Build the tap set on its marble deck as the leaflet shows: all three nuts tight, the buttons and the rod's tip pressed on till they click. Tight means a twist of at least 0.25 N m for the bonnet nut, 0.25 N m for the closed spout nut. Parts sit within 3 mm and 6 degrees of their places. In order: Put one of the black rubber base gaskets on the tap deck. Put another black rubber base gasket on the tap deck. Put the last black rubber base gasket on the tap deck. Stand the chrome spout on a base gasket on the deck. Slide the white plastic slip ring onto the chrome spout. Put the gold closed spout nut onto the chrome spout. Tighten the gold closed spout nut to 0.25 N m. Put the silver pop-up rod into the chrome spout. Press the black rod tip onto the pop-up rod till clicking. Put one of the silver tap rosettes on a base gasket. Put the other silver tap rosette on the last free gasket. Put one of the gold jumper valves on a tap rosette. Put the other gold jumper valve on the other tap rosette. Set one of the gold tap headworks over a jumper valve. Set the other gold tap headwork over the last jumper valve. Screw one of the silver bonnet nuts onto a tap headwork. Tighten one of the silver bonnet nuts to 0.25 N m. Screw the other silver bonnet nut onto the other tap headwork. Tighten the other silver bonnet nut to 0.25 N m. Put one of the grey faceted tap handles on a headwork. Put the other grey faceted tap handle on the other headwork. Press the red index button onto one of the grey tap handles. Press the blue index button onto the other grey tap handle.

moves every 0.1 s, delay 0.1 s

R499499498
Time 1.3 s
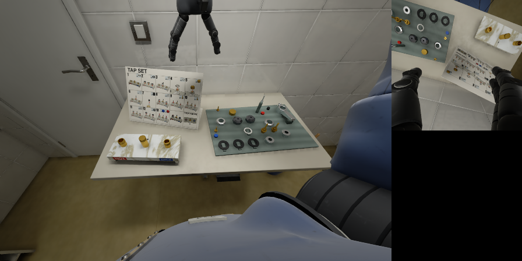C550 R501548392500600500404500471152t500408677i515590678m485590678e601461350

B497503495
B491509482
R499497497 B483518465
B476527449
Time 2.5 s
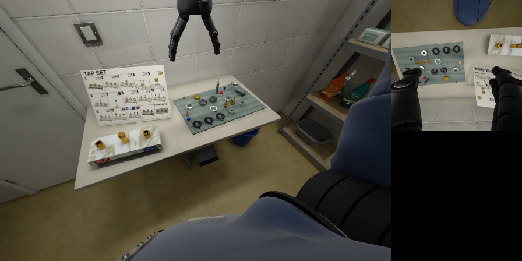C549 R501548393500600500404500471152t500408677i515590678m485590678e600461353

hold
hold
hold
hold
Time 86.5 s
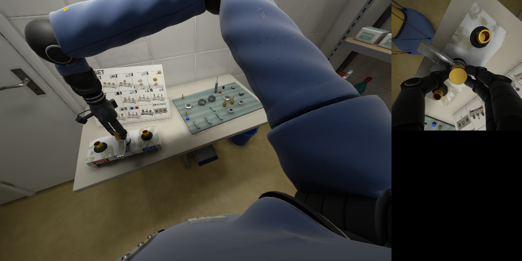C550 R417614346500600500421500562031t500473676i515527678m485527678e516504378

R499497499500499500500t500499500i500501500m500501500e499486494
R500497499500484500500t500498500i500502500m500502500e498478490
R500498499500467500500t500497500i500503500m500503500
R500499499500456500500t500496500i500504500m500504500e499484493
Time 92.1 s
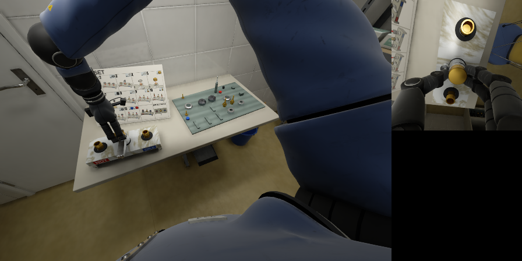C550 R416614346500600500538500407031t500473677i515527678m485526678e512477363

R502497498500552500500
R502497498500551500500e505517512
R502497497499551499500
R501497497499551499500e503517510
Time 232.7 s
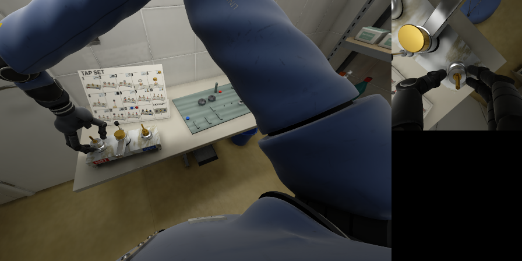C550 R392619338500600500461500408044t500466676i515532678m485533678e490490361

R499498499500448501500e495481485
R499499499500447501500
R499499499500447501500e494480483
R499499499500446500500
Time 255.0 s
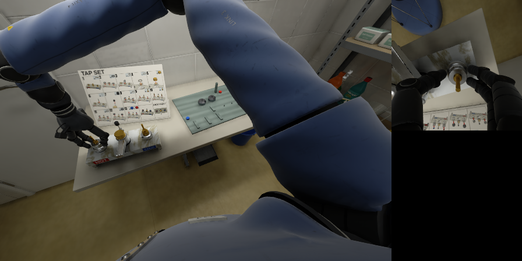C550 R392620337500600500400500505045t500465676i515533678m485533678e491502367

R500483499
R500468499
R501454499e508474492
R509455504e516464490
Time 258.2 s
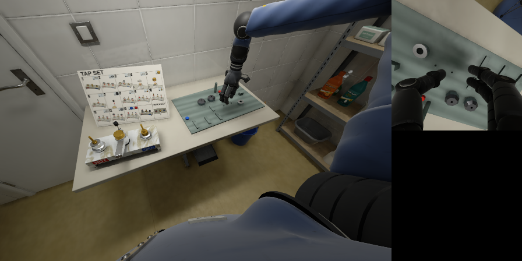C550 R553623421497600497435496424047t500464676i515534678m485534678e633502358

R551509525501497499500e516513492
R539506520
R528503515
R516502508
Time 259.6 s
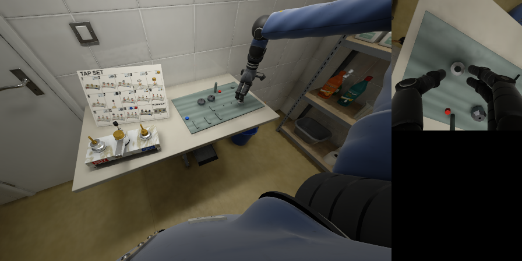C550 R576627433498600498438497422047t500464676i515534678m485534678e642510353

R499508498
R499518497
R499521497
R499517498e502519505
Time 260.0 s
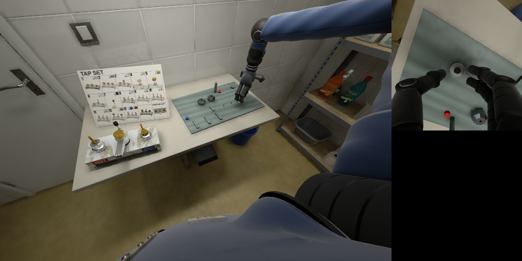C550 R576631432498600498438497422047t500464676i515534678m485534678e642512354

R499511499e503518504
R500507498t500504500i500495500m500495500e501512503
Rt500505500e499504502
Ri500495500m500494500
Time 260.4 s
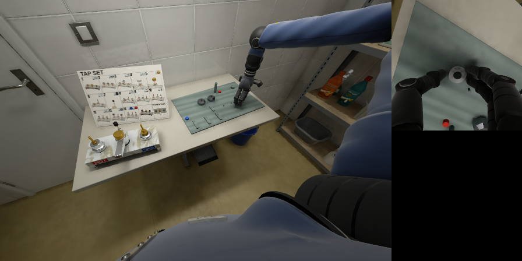C550 R575638432498600498438497422046t500465676i515534678m485534678e643517355

Rt500504500i500495500m500494500
Rt500504500i500495500m500495500
R500499499t500499500i500495500m500494500
Rt500499500i500495500m500499500
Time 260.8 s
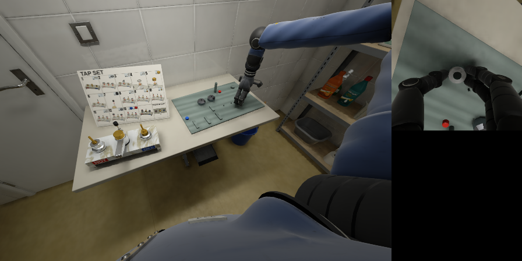C550 R575637432498600498438497422035t500470677i515527678m485527679e643517355

R500498499t500507498i500495498m500494498
R499496499t500517495i500491497m500490496
R499491499t500520494i500489496m500487496
R497486498t500515495i500491497m500490497
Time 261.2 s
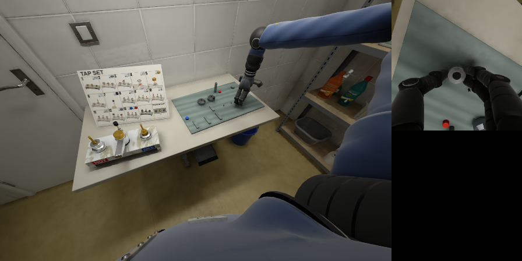C550 R576637432498600498438497422032t500470676i515525678m485525678e643517355

R487485492i500490497m500489497
R474487485500498500500t500516495i500489496m500488496
R461487477500494500500t500518494i500487496m500486496
R453486473500490500500t500519493i500486495m500484495e483489510
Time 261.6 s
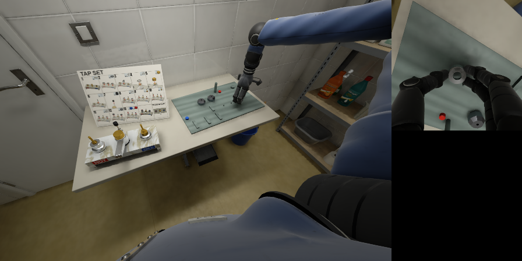C550 R570633429498600498438497421031t500472676i515525678m485525678e642515355

R446484469499484500500t500520493i500485495e479485512
R444483468499480500500e475485514
R443484467499475500500e472485515
R443484467499471500500e468484516
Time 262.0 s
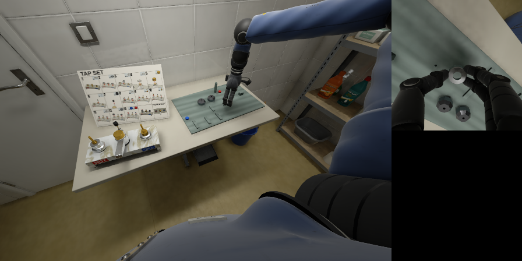C550 R550627418499600498456498410030t500472676i515525678m485525678e634509360

R443484467499467500500e468483515
R443484467499465501500e465481514
R444484468499463501500e462481513
R443483468500461501500e459481513
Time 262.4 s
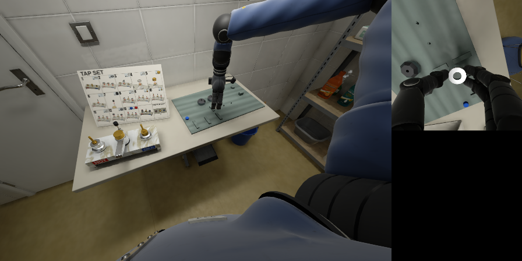C550 R527621404501600498500498400030t500472676i515525678m485525678e620501366

R442483467500460501500e456481512
R442483467499460501500e453480511
R443484466499460500500e451481509
R444484467499461500500e451482507
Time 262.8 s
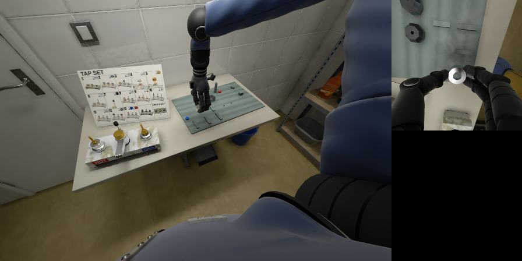C550 R503615391502600498554498416030t500472676i515525678m485525678e600491371

R444484467500462501500e450483505
R444483468500465501500e450483503
R444483467499467501500e449484501
R444484467499471501500e448485498
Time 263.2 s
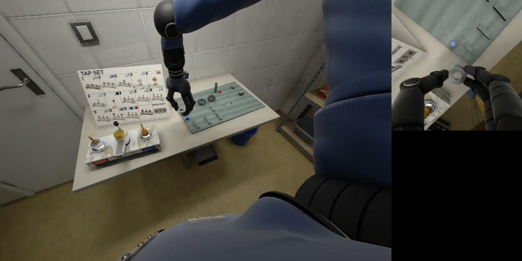C550 R481609378503600500590497457030t500472676i515525678m485525678e578482373

R444484467500474501500
R445484468500479501500
R447486469499484500500
R453490473499489500500e455494494
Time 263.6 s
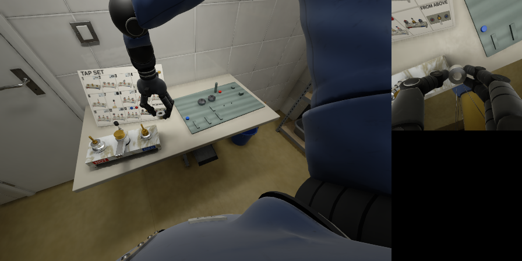C550 R458602365503600500600497494030t500472676i515525678m485525678e555475371

R462495477500494501500e464497495
R472500483500497501500e474502499
R485508491e485508504
R494516496e492512507
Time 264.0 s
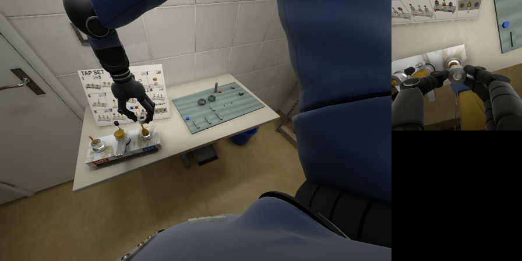C550 R442601356503600500600497505030t500472676i515525678m485525678e539473369

R500518499e497514508
R500517499e498513507
R500512499
R499508498
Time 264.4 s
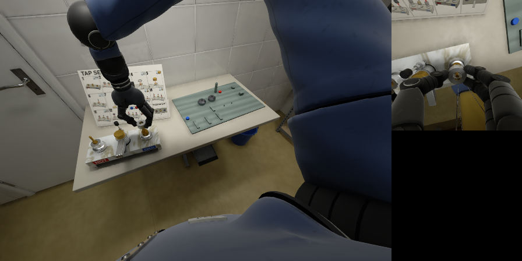C550 R440608355503600500600497505030t500472676i515525678m485525678e536478371

R499504498
hold
hold
R500498499
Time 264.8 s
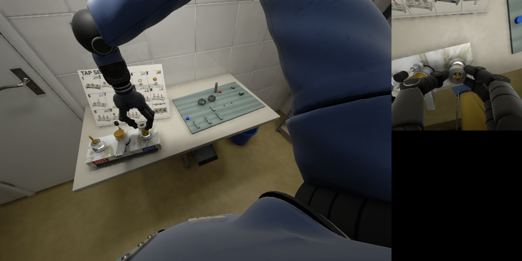C550 R440610355503600500600497505030t500472676i515525678m485525678e535479372

hold
hold
hold
R500499499
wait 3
R499500498
R499502497501500500500
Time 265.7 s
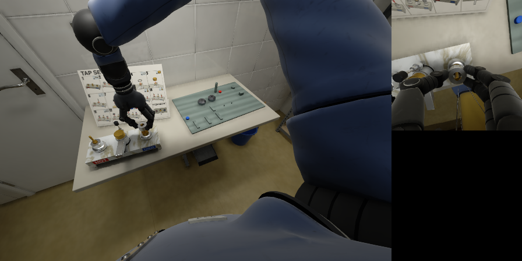C550 R440610355503600500600497505030t500472676i515525678m485525678e535479372

R499504497502500499500
R499504497
R499505497
R500505498
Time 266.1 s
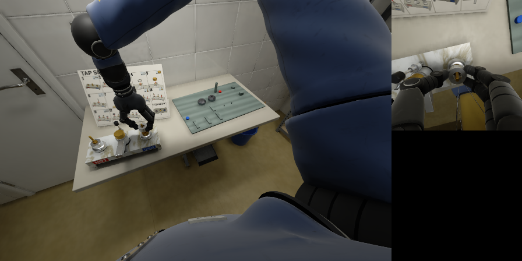C550 R440612355504600501600496505030t500472676i515525678m485525678e534480372

R500505499
R499504499
R499504498501500500500
R499505498
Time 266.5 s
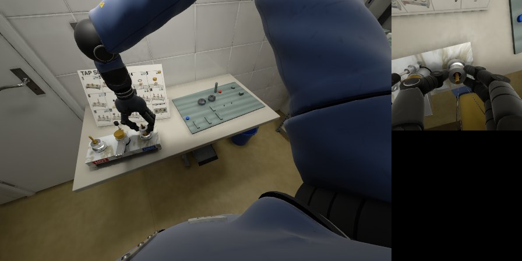C550 R440615354504600501600496505030t500472676i515525678m485525678e533481372

R499505499
R499505499
R500504499
R500504499
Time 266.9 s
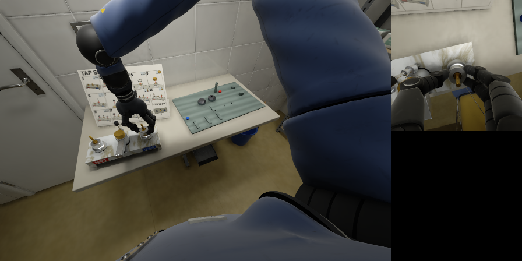C550 R440617354504600502600496505030t500472676i515525678m485525678e532483373

hold
R499499499
hold
hold
hold
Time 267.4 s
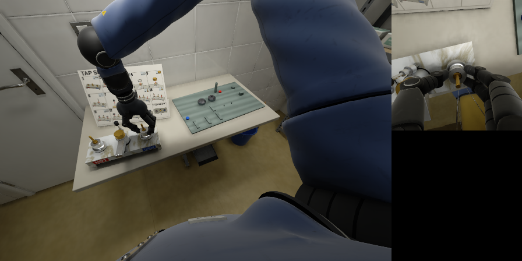C550 R440618354504600502600496505030t500472676i515525678m485525678e532484373

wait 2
R499499499500504500500
R499499500500521500500
R499499500500539500500
R499499500500550500500e507517510
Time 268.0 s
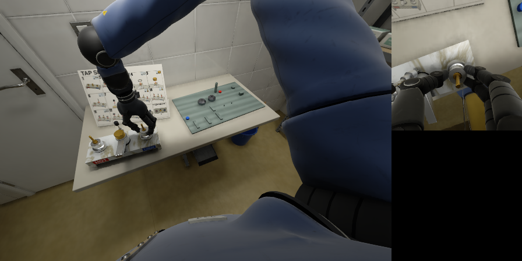C550 R440618355504600501599497486030t500472676i515525678m485525678e532485374

R499499500500552501500
R499499500500552501500e509517510
R499499500500552500500
R499499500500551500500
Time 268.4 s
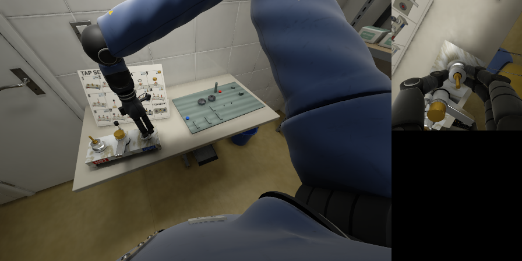C550 R440618355503600499563497422030t500473676i515525678m485526678e535492378

R499499500500550500500e509516508
R499499500500550500500
R499499500500550500500
R499499500501550500500e506514506
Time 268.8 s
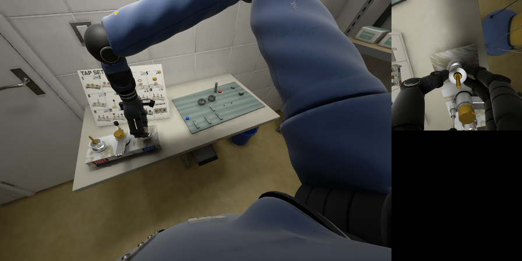C550 R441618355501600497496497400030t500473676i515525678m485526678e538498381

R499499499501549500500
R499499499501550500500e505511505
R499499500500550500500
R498499500501549500500
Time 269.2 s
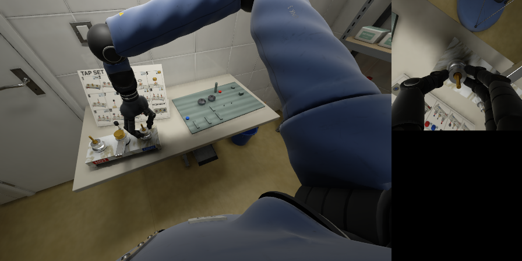C550 R441619355499600498432498427030t500473676i515525678m485525678e540503384

R498499500501550499500e501512504
R498498500501550499500
R499499500500549499500e500507502
R499499500500547499500e499501500
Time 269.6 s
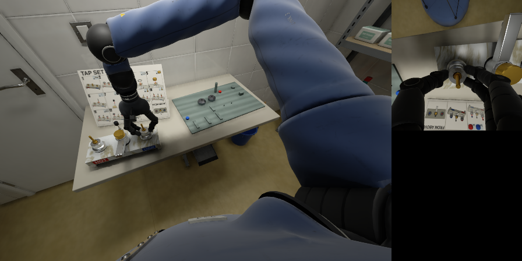C550 R441618355499600499401499489030t500472676i515525677m485525678e541507385

R499499500500547499500e498489496
R499499500501547499500e497492497
R499498500501545499500
R499499500500528500500
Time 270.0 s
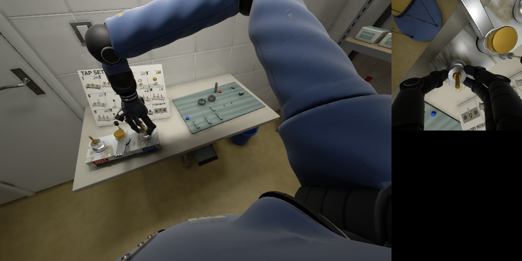C550 R441618354500600500415500553030t500472676i515524677m485524678e540505384

R499499500500511500500
hold
hold
R499499499
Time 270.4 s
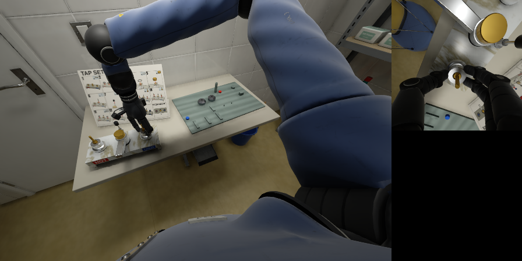C550 R441618354500600500426500567030t500471676i515524677m485524678e540507385

hold
hold
hold
Ri500487496
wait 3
R499499500500501500500t500518494i500488497m500486496e501496499
R499499500500499500500t500508498i500495499m500494499e501487496
R499499500500484500500t500499500i500501500m500501500e498479492
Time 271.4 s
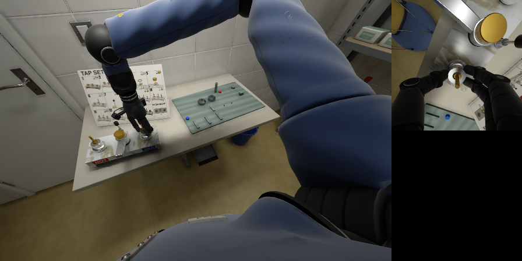C550 R441619354499600500426499567030t500471676i515524677m485524678e540506385

R499499500500467499500t500499500i500502500m500502500
R500499500501456500500t500498500i500503500m500503500e500487495
R500499500501452500500t500497500i500504500m500504500
R500498500500451500500t500497500i500505500m500506500e500490496
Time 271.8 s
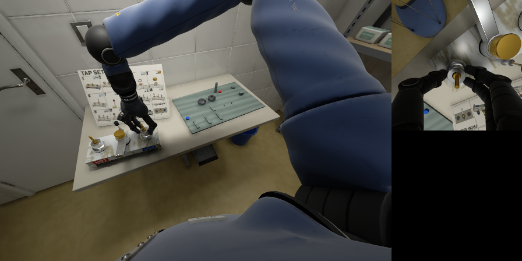C550 R441619355500600500403500526036t500468677i515527678m485526678e539499382

R499499499500451500500i500505500
R499499499500450500500t500499500e499489495
R499499499500450500500m500502500
R499499499501451500500t500501500e498488495
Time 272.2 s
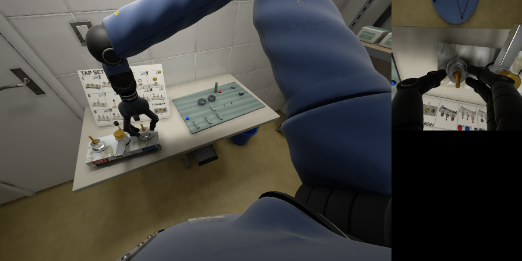C550 R441618355500600500410500456044t500465677i515532678m485532678e538494380

R499499499501452500500
R499498499500453500500e500498499
R499499499500454500500
R499500499500454501500
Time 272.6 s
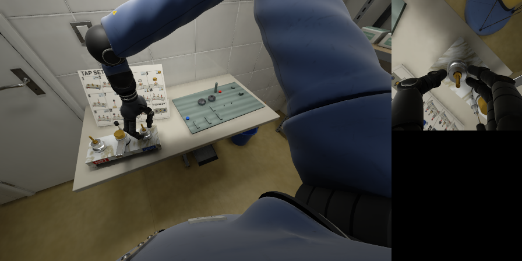C550 R441618355500600500459500409044t500466677i515533678m485533678e537490378

R499499498500452501500e496490494
R499499498501450500500
R498498498501449500500
R499499498500448500500e496489493
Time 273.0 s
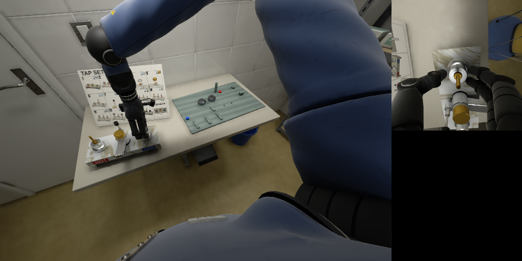C550 R440618355500600500528500404044t500466677i515533678m485533678e536486376

R500499498500448500500
R500499499500448501500
R499499498500448501500e496487492
R500499499501449500500
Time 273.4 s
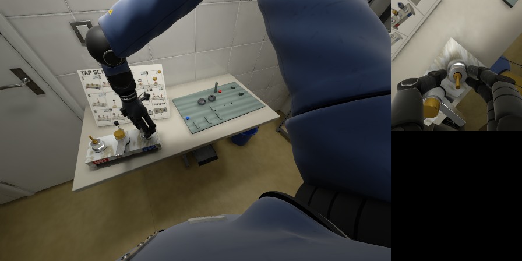C550 R440618355500600499586500450044t500466677i515533678m485533678e535481373

R499498498501449500500
R500499498500448500500e495488492
R500499499500449500500
R500499498500449501500
